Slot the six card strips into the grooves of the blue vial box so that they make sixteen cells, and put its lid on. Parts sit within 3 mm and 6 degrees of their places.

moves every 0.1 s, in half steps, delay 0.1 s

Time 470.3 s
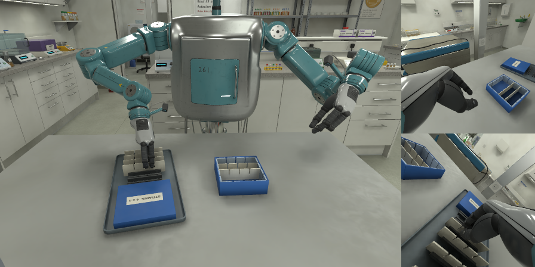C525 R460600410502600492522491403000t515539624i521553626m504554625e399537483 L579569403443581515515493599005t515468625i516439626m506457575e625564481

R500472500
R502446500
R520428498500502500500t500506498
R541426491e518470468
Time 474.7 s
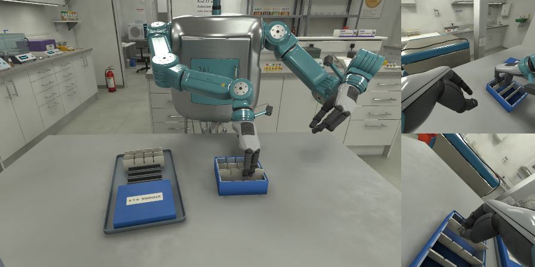C525 R533597392498600496500496400000t516539624i522552626m504553625e471539457 L579569403443581515515493599005t515468625i516439626m506457575e625564481

R498520500
R500510500
hold
hold
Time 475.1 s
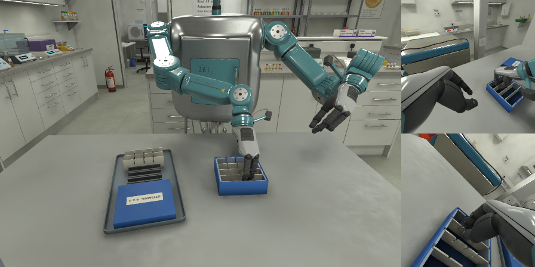C525 R533600392498600495500495400000t516539624i522552626m504553625e472541458 L579569403443581515515493599005t515468625i516439626m506457575e625564481

Rt500503499i499498499
R500504500t500499500i500499500m500499500
Ri500501500m500501500
R500502500t500498500i500502500m500502500
R502500500t500498500i500503500m500503500
R502494500t500497500i500503500m500504500
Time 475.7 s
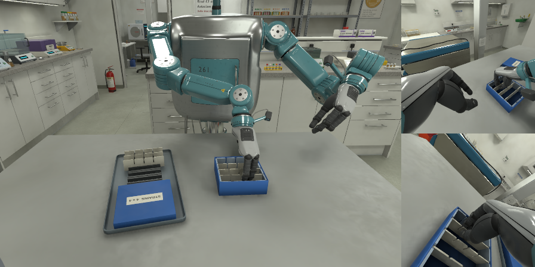C525 R533601392498600495499495400001t516537624i521553626m504553625e472541458 L579569403443581515515493599005t515468625i516439626m506457575e625564481

R500472500t500497500i500506500m500507501
R496448500m500506501
R475438507500498498500m500503500e450470482
R447442516500496498500
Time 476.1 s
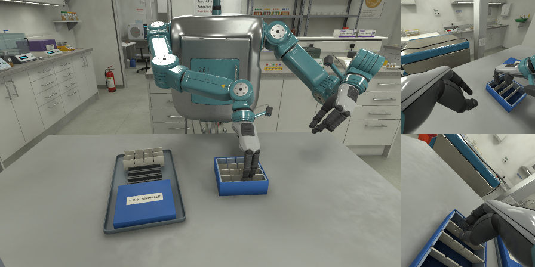C525 R533595392498600495499495400010t515534624i521558626m504560625e471539457 L579569403443581515515493599005t515468625i516439626m506457575e625564481

R418466523500494500500m500499500
R405488529500492500500
R399500534500490500500e381500512
R399500536500490500500e384496521
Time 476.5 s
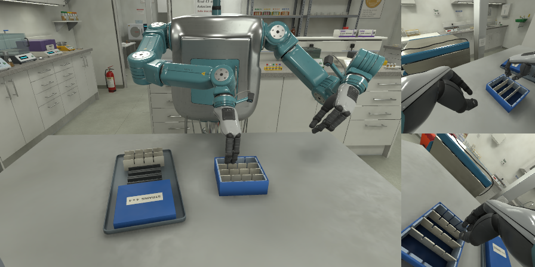C525 R518587397499600494503494400011t515534624i521560626m504560625e451537455 L579569403443581515515493599005t515468625i516439626m506457575e625564481

R399498536500490500500e389496529
R399500534500492498500e392496539
R399502534500492498500
R399502536500490500500
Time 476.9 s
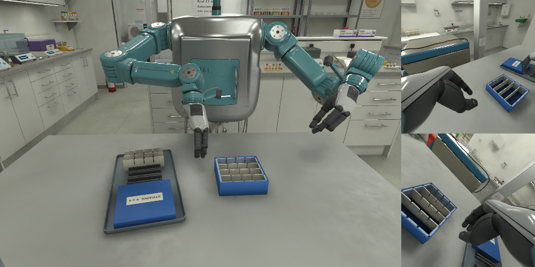C525 R497587404500600493510493401011t515534624i521560626m504560626e427536461 L579569403443581515515493599005t515468625i516439626m506457575e625564481

R402504537500490500500
R405506535500492500500
R409512531500492500500e425486567
R414516526500492500500e435484566
